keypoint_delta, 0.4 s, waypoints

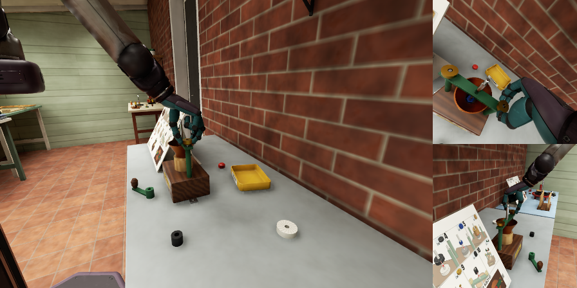R -87 157 541, 0 100 0, 91 0 41, 21, tips 15 27 124, 23 62 125, 6 64 125, -10 43 56, -22 42 51. Base. Camera 348, 0 31 95, 100 2 0

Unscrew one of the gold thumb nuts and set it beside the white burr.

R500499497534500492464500509t499521493i499493498m499491497r500499500l500500500 B500500500
